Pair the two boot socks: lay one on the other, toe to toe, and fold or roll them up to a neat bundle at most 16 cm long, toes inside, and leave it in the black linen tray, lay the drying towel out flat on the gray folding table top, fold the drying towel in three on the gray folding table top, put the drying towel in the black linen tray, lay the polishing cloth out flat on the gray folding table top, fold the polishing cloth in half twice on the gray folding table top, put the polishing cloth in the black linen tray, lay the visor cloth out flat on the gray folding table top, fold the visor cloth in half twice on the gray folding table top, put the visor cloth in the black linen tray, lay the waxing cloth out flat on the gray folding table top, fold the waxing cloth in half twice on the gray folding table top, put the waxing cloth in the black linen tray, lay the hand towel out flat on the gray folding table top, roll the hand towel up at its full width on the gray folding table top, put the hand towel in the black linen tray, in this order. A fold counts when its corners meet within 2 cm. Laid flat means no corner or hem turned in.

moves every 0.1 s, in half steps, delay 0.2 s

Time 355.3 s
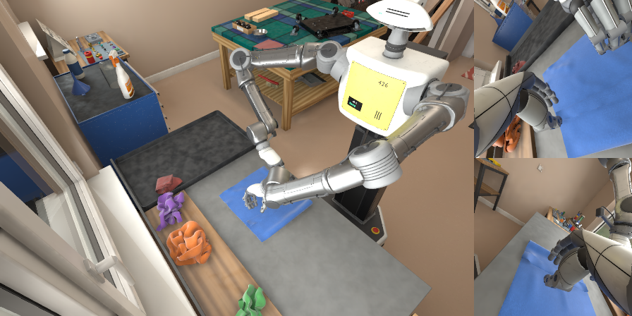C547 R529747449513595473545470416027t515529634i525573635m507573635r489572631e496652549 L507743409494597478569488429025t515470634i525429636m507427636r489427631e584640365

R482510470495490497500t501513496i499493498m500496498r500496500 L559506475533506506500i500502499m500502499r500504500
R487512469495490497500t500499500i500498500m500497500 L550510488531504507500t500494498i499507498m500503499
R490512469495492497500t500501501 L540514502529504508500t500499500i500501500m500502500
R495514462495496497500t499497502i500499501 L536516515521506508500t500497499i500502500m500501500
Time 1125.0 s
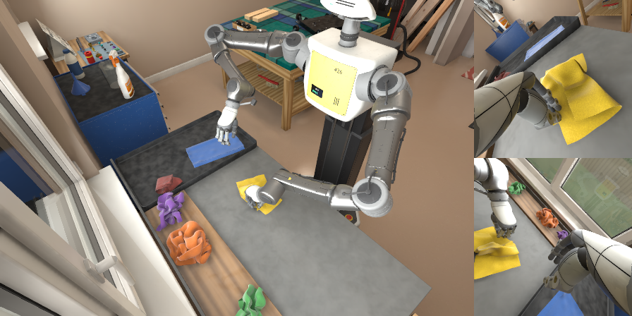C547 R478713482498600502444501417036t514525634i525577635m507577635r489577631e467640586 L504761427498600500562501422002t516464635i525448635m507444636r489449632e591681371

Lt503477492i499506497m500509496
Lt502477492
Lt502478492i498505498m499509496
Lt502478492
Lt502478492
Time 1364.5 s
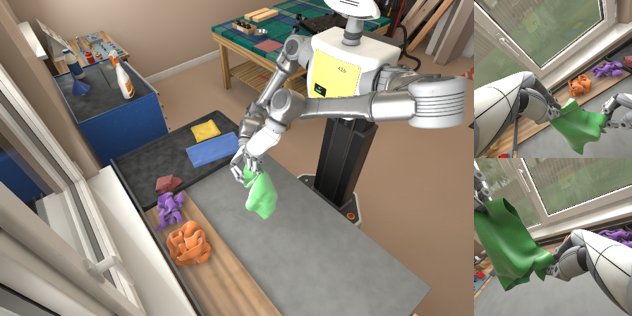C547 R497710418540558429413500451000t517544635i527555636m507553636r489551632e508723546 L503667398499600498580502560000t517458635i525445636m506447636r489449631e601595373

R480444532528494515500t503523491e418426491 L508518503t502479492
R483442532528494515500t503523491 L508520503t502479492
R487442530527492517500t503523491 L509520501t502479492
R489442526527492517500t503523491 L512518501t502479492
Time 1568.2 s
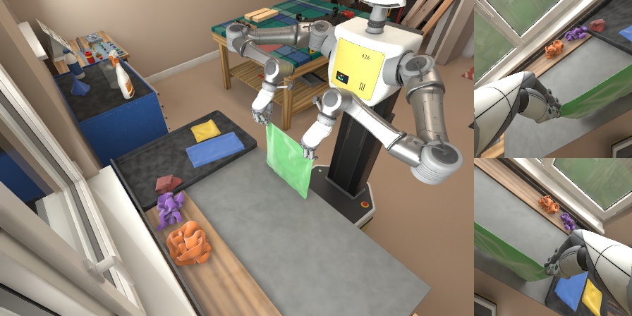C547 R520695487516598514422522442000t517544636i526553635m506551636r489552631e491637577 L557692434516598511578481559000t517457635i527446636m507446636r489449632e634659384

R474538482t503525490 L475536480t503476491
R467528477498500503500t503525490 L468530475499500502500t503476491
R464520475497500505500t503525490 L465522473497500505500t503476490
R462514474497500505500t503525490 L462514474495500507500t503476490
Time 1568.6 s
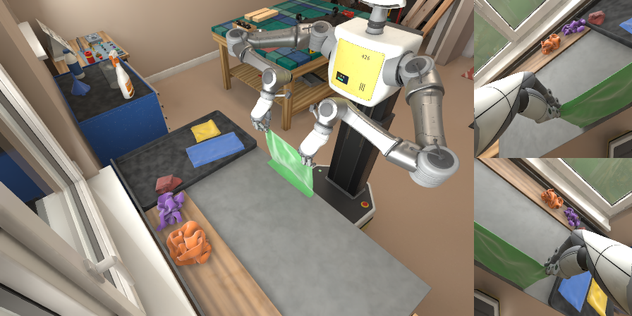C547 R518704485519597516422525442000t517544636i526553635m506551636r489552631e491642575 L555701433519597512578478559000t517457635i527446636m507446636r489449632e635664385

R460510470497500505500t503525490 L461512472t503476490e489502505
R459512468495500507500t503525490 L459514471497500505500t503476490
R460514470495500507500t503525490 L460516470495500507500t503476490
R462518474497500505500t503525490 L461518472497500508500t503476491
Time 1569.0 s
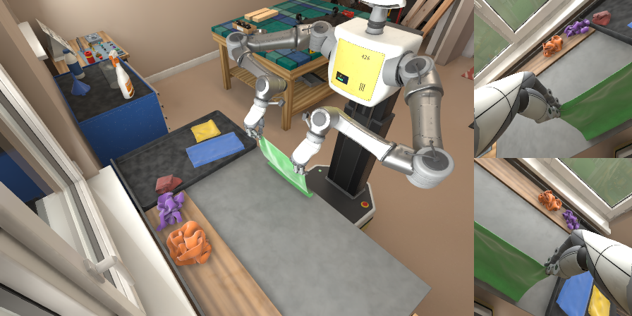C547 R509708479516598515422522442000t517544636i526553635m506551636r489552631e491645572 L547705427517598511578480559000t517457635i527446636m507446636r489449632e633666386

R466518476497500505500t503525490 L463520476497500508500t503476491e488526511
R467522477495500504500t503525490 L464524478t503476490
R466524479494500505500t503525490e502516487 L464526478497500505500t503476490
R467528477t503525490 L467528477495500507500t503476490
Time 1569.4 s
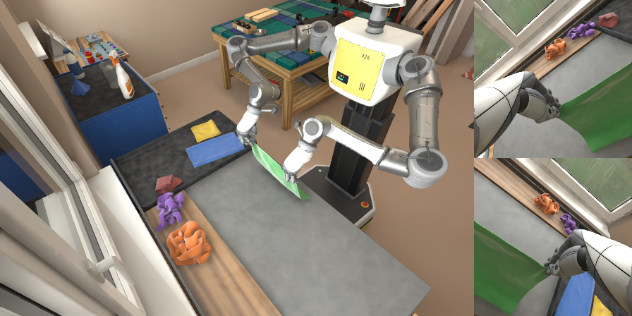C547 R501712472513598513421518441000t517544636i526553635m506551636r489552631e491648569 L538710420513599508579485559000t517457635i527446636m507446636r489449632e631668388

R469532478497500505500t503525490 L469532478t503476490
R471536479497500505500t503525490 L472536478497500505500t503476490
R471536479497500505500t503525490 L473536479497500505500t503476490
R473538479497500505500t503525490 L473538479497500505500t503476491
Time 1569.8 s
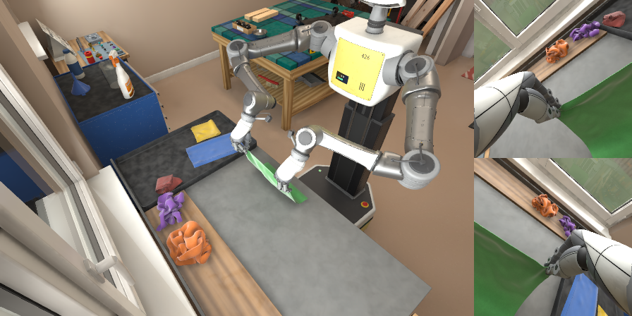C547 R493719467510599510421515441000t517544636i526553635m506551636r489552631e492652566 L530716415511599507579488559000t517457635i527446636m507446636r489449632e628672390

R475536480495502507500t503525490 L474536482495500507500t503476491
R482532485t503525490 L480530486t503476490
R487524491t503525490 L487522491t503476490
R493512495t503525490 L495512497t503476490
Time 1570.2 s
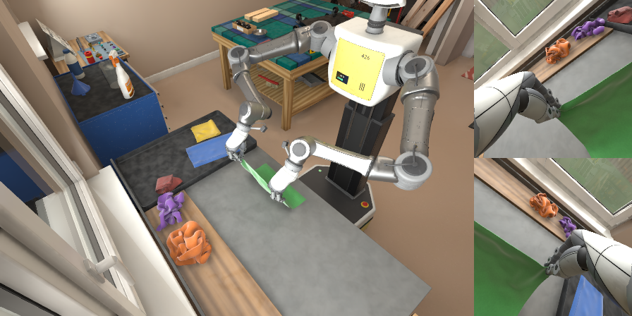C547 R487727462507599509420511441000t517544636i526553635m506551636r489552631e493658562 L524725410508600504580491559000t517457635i527446636m507446636r489449632e626676392

Rt503525490 Lt503476490
R502498501499500502500t503525490 L502498501499500502500t503476490
Rt503525490 Lt503476490
Rt503525490 Lt503476490
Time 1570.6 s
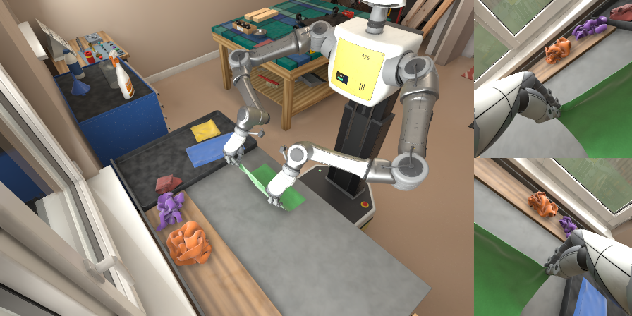C547 R485731460507599508420510441000t517544636i526553635m506551636r489552631e494660561 L522728409507600504580492560000t517457635i527446636m507446636r489449632e625678393

Rt503525490 Lt503476490
Rt503525490 Lt503476491
Rt503525490 Lt503476491
Rt503525490 Lt503476490
Rt503525490 Lt503476490
Rt503525490 Lt503476490
Rt503525490 Lt503476490
R502496501t503525490 L502494501t503476490
R502486501t503525490 L502486501t503476490
R500474503499500502500t503525490 L500476500499500502500t503476490
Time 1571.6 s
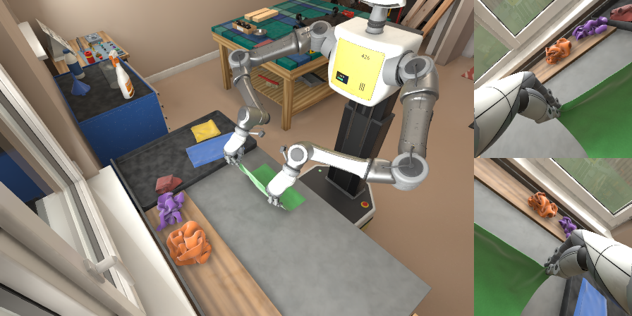C547 R485731460506600508420509441000t517544636i526553635m506551636r489552631e494660561 L522728409506600503580493560000t517457635i527446636m507446636r489449632e625678393

R500466503t503525490e496478499 L500466503t503476491
R502462501t503525490 L499460504499500502500t503476491
R502462501499500502500t503525490 L499462502t503476490
R500468500t503525490 L498466499499500502500t503476490
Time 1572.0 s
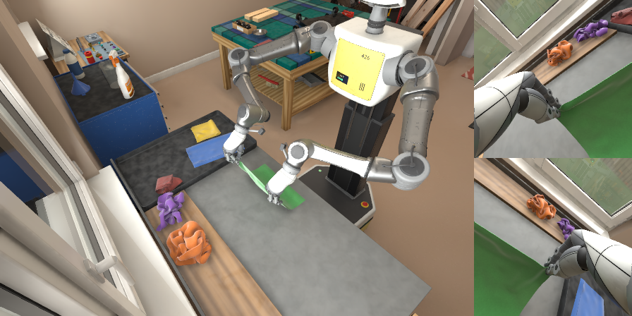C547 R484727460505600507420509441000t517544636i526553635m506551636r489552631e493658562 L522724408506600503580494560000t517457635i526446636m507446636r489449632e625676392

R495474497498500503500t503525490 L495474497498500503500t503476490
R490480493497500505500t503525490 L490482493497500505500t503476490
R480486486495500507500t503525490 L482486485495500507500t503476490
R474488482495500507500t503525490 L475486480495500507500t503476490
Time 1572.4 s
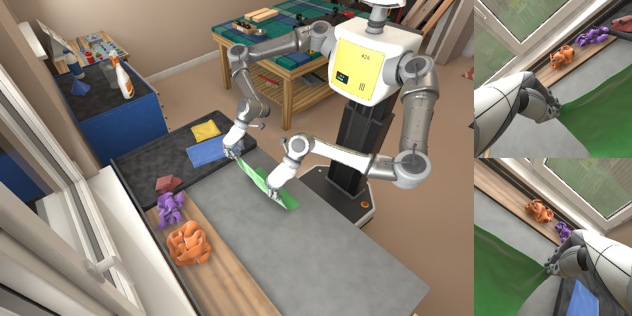C547 R484720460504600506420507441000t517544636i526553635m506551636r489552631e493654562 L521717408504600502580496560000t517457635i527446636m507446636r489449632e624673392

R475492483497500505500t503525490 L475490483497500505500t503476490m499507496
R483496486495498504500t503525490 L481494489497500505500t503476490
R492498494t503525490 L492496494t503476490
R500498500499500502500t503525490 Lt503476490
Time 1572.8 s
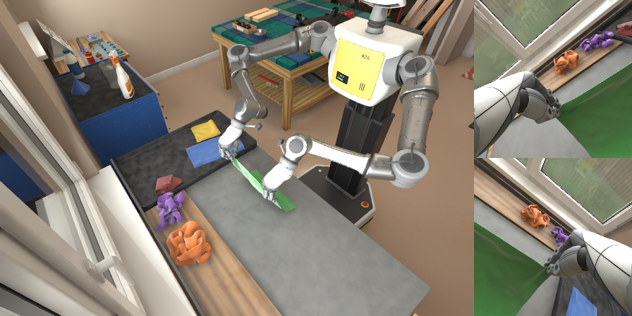C547 R479718456500600503419502441000t517544636i526553635m506551636r489552631e493654560 L516715404500600499580500560000t517457635i526446636m507446636r489449632e622672392

Rt503525490 L502498501t503476490
Rt503525490 Lt503476490
Rt503525490 Lt503476490
Rt503525490 Lt503476490
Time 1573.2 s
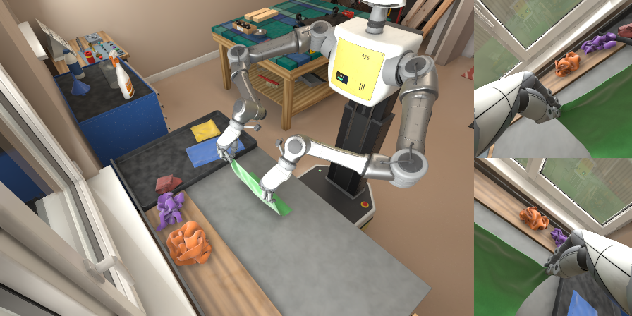C547 R477718455499600502420500440000t517544636i526553635m506551636r489552631e493655560 L515714403499600498580502560000t517457635i526446636m507446636r489449632e622673392

Rt503525490 Lt503476490
Rt503525490 Lt503476490
Rt503525490 Lt503476490
Rt503525490 Lt503476490
Rt503525490 Lt503476490
Rt503525490 Lt503476490
Rt503525490 Lt503476490
Rt503525490 Lt503476490
Rt503525490 Lt503476490
Rt503525490 Lt503476490
Rt503525490 Lt503476490
Rt503525490 Lt503476490
Rt503525490 Lt503476490
Rt503525490 Lt503476490
Rt503525490 Lt503476490
Rt503525490 Lt503476490
Rt503525490 Lt503476490
Rt503525490 Lt503476490
Rt503525490 Lt503476490
R500496503t503525490 L502496501t503476490
R497488500t503525490 L498486499t503476490e494488498
R495476497t503525490 L495476497t503476490
